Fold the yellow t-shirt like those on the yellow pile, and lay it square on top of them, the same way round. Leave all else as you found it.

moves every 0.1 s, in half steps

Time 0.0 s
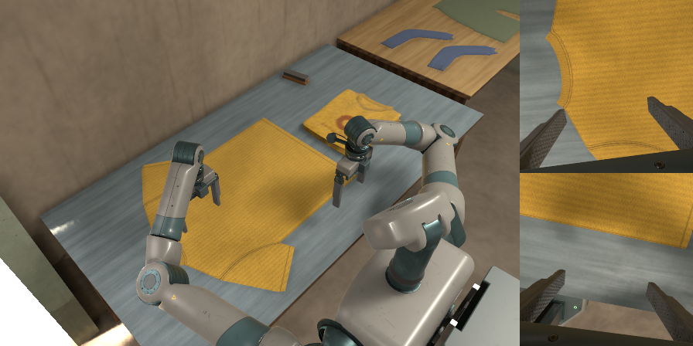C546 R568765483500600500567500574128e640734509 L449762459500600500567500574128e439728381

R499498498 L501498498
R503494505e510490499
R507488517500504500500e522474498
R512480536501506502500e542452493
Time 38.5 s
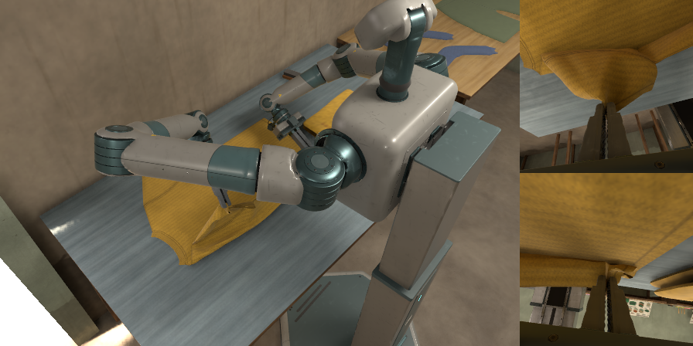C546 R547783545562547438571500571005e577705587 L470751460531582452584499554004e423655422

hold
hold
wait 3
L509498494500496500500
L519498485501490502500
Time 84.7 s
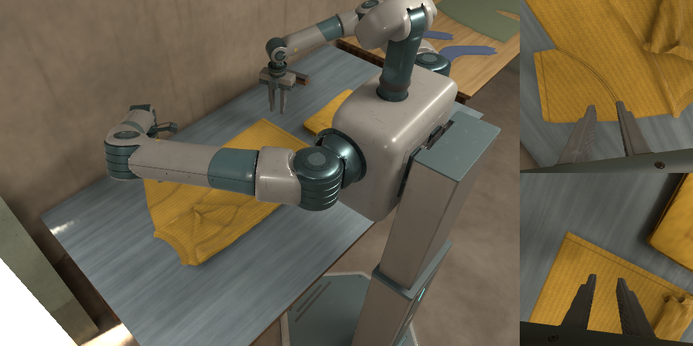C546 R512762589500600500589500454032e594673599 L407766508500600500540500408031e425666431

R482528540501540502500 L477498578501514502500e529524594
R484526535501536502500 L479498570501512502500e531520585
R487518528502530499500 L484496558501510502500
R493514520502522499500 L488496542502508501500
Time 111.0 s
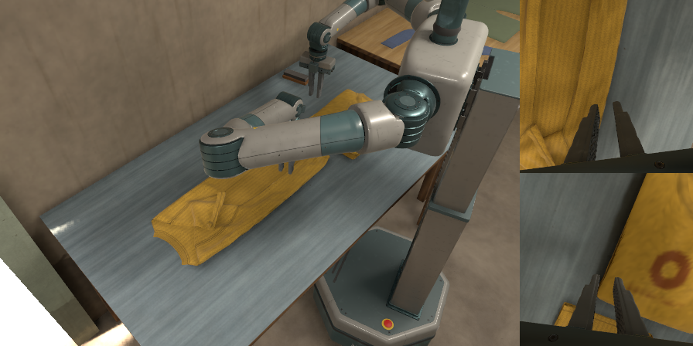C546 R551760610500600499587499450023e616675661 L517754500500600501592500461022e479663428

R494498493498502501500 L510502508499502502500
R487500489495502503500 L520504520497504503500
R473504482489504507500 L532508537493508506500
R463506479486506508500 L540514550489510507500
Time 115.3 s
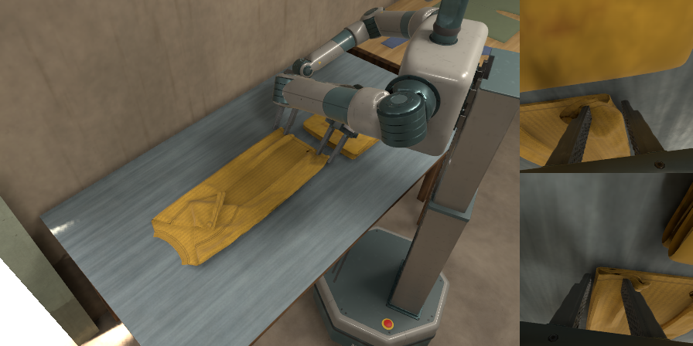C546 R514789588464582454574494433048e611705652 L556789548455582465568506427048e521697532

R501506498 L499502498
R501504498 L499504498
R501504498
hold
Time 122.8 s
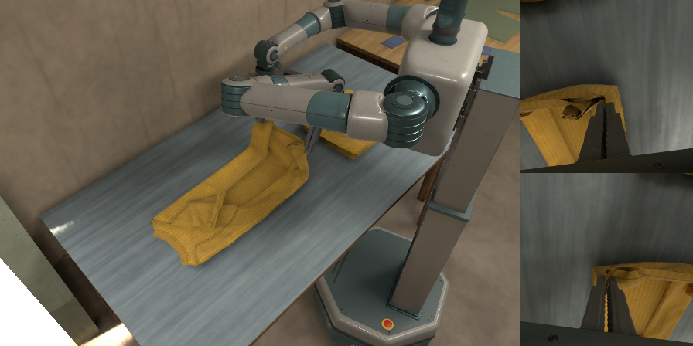C546 R495760571488597478572493431005e570684636 L538760529478597487570506429003e485672493

hold
hold
R496488493501500498500 L496490493502500499500
R488478487505500497500 L488480487505500497500
R477464477507500494500 L477466475507500494500
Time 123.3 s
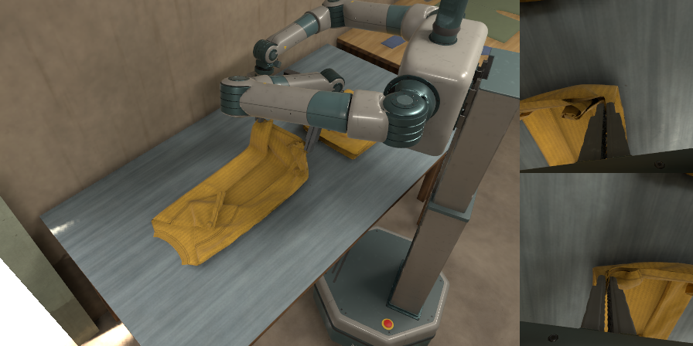C546 R494758570489597479572493431005e569683635 L538758529479597488570507429003e484671491

R471454466510500491500 L468456465508500492500e469456415
R463444460512500489500 L462446458510500489500
R459438453512500489500 L459440455512500489500
R456436452513500488500 L457438453513500488500
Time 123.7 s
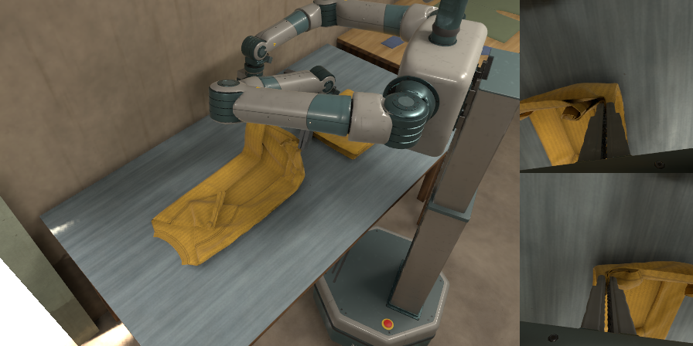C546 R488750564495599484572493431005e559677626 L531750522485599494570507429003e479663474

R456438452513500488500 L456438450513500488500
R454438450513500488500 L456438450513500488500
R454438450514500490500 L456440450511500487500
R454438450514500490500 L456442452511500487500
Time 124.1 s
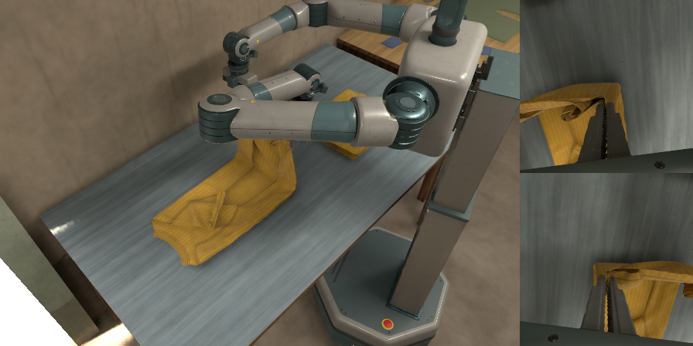C546 R479739555503600492571492430005e547669610 L523739514492600502571507430003e477656447

R454442452514500490500 L454444452511500487500
R457446455514500490500 L457446453512500489500
R463452460512500491500 L462450456512500491500
R471460466511500493500 L470460464508500492500
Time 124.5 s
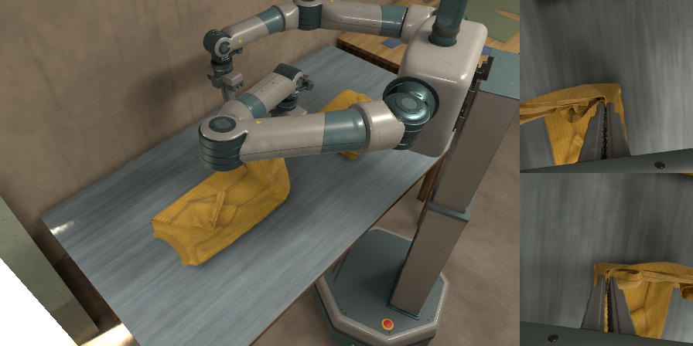C546 R471730547510600500571493430005e538662591 L515730505499600510571507430003e481652422

R481470476507500494500 L479470475507500494500
R490480486 L490482486
hold
hold
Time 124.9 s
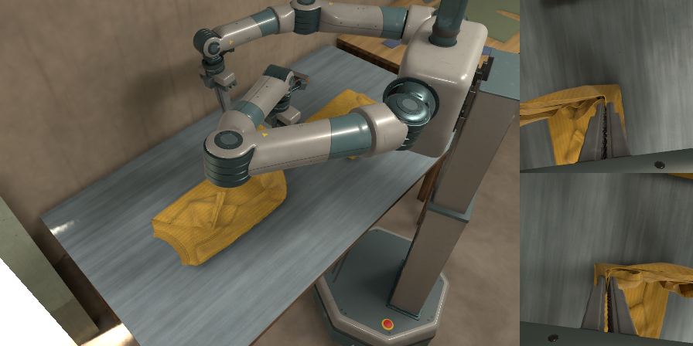C546 R468726544512599503571493429005e536659582 L512726501502599513571507430003e484651413

L502498501
hold
hold
hold
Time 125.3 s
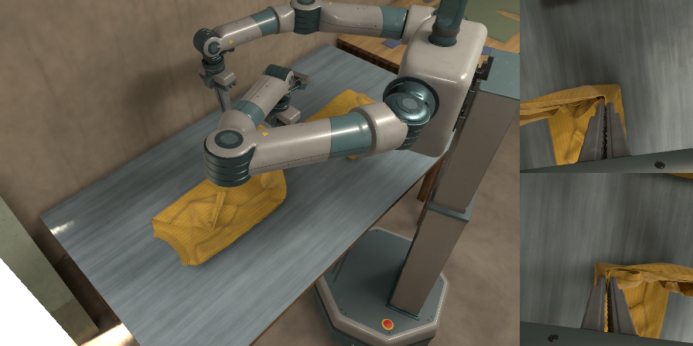C546 R468726544512599503571493429005e535659582 L512726501502599513571507430003e484651413

hold
R505498503 L505498503
hold
R505498503
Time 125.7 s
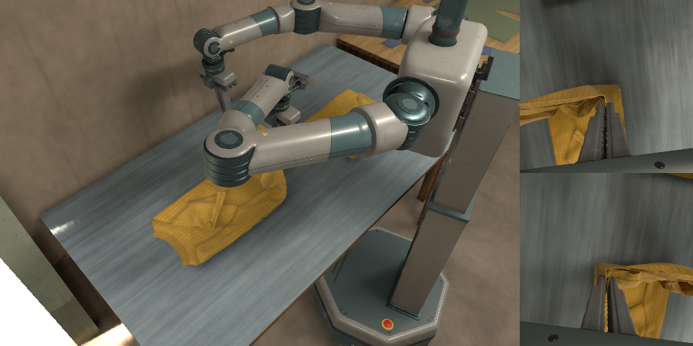C546 R468726544512599503571493429005e536659582 L512726502502599513571507430003e484651413

hold
hold
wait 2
B502506500
B506519500
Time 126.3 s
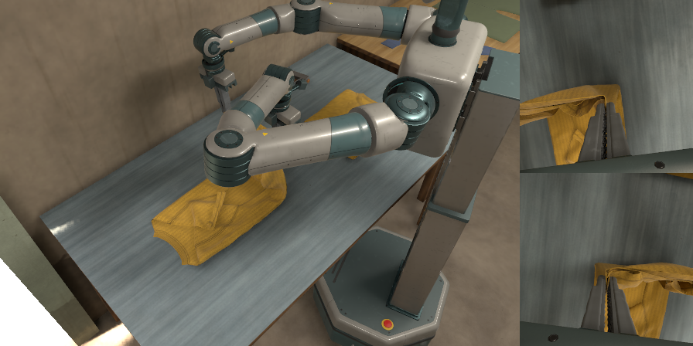C546 R468726544512599503571493429005e535659581 L512726501502599512571507430003e484651413

L499498498 B510533500
B513543500
B515548500
B515547500
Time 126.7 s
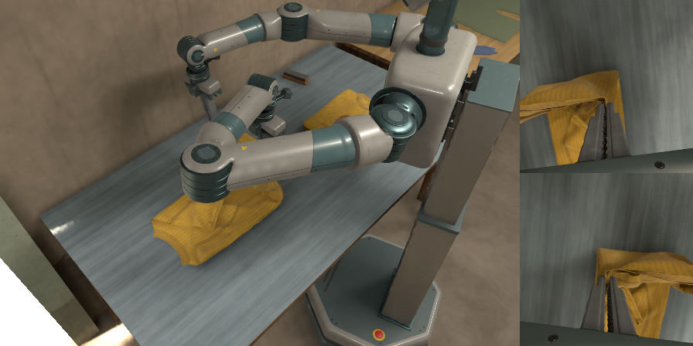C546 R455727531512599503571493429005e522659568 L498726489502599513571507430003e471652400

B512539500
B508525500
B503510500
hold
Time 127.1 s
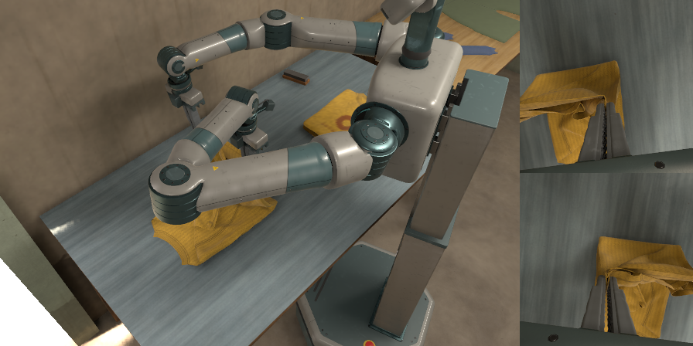C546 R445727521513599503571493429005e514659561 L489726479503599513571507430003e462651392

hold
hold
L496502493
hold
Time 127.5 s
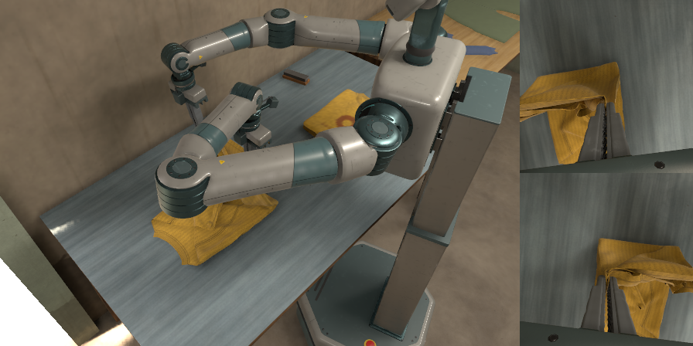C546 R447726523512599503571493429005e514659560 L490726481502599512571507430003e463651392

hold
hold
hold
hold
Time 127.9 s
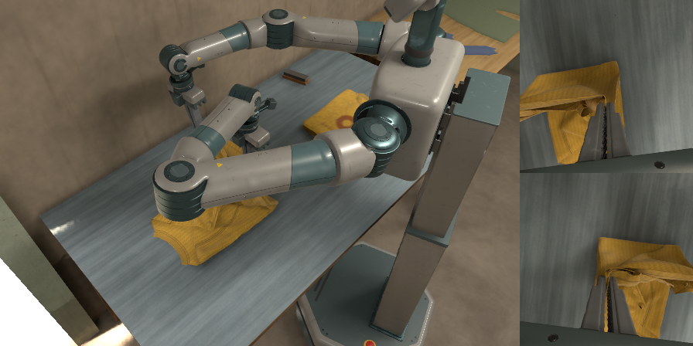C546 R446726522512599503571493429005e514659561 L490726480502599513571507430003e462651392

hold
hold
hold
hold
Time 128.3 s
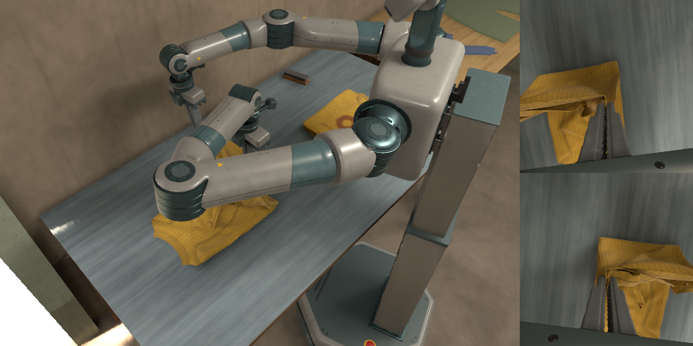C546 R446726522512599503571493429005e514659560 L490726480502599513571507430003e462651392

hold
hold
R505498503 L505498503
R505498503 B500501500
